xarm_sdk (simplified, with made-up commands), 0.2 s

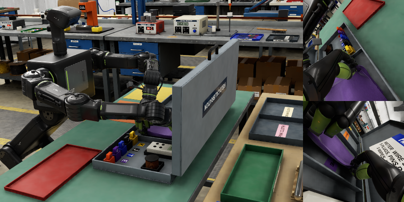R 677 -103 32, 31 25 -92, 0 97 26, 0, tips 17 45 122, 24 59 125, 6 57 125, -10 43 56, -22 42 51. L 504 -106 32, 5 11 -99, 0 99 11, 0, tips 14 -43 122, 23 -56 125, 6 -55 124, -10 -43 56, -22 -42 51. Base. Camera 1179 -1362 679, -42 84 -34, 90 44 -5
right.set_servo_cartesian([677.0, -102.8, 31.9, 164.0, 17.5, 174.8])
right.set_gripper_position(0)
right.move_thumb(17.4, 45.1, 121.9)
right.move_index(23.9, 58.5, 124.8)
right.move_middle(6.5, 56.7, 125.3)
right.move_ring(-9.9, 43.5, 55.8)
right.move_little(-21.8, 41.6, 51.0)
left.set_servo_cartesian([503.8, -105.8, 31.6, 173.4, 2.9, 179.6])
left.set_gripper_position(0)
left.move_thumb(13.8, -43.2, 122.1)
left.move_index(23.1, -55.6, 125.0)
left.move_middle(6.4, -55.2, 124.5)
left.move_ring(-10.0, -43.4, 56.2)
left.move_little(-22.2, -42.1, 51.2)
base.move(0.0, 0.0, 0.0)

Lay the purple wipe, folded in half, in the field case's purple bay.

right.set_servo_cartesian([677.1, -105.3, 32.5, 164.0, 17.5, 174.8])
right.move_thumb(16.5, 46.1, 120.9)
right.move_index(22.9, 54.5, 123.9)
right.move_middle(6.5, 53.7, 123.3)
right.move_ring(-9.9, 42.5, 57.8)
right.move_little(-21.1, 40.8, 51.9)
left.set_servo_cartesian([503.7, -107.4, 31.4, 173.5, 2.9, 179.6])
left.set_gripper_position(1)
left.move_thumb(17.8, -59.2, 115.1)
left.move_index(21.1, -45.7, 121.0)
left.move_middle(5.4, -47.2, 120.5)
left.move_ring(-10.0, -42.4, 57.2)
left.move_little(-21.2, -41.1, 52.2)
base.move(-0.2, -0.2, 0.0)
